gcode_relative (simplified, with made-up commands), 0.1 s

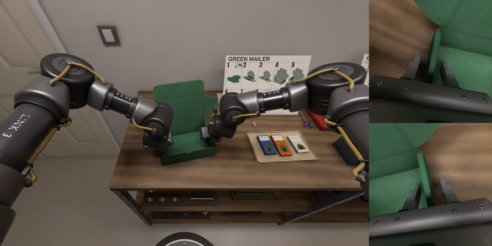R 576 -108 36, 49 10 -87, 21 -98 0, 43. L 529 113 36, 49 10 -87, 21 -98 0, 43. Base. Head 0 49. Camera 129 0 627, 66 0 -75, 0 -100 0

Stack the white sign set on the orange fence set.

T1 G91 G1 X-9.7 Y-1.2 Z20.1 A0.0 B0.0 C0.0 S66.4
T2 G91 G1 X-10.1 Y-1.1 Z19.2
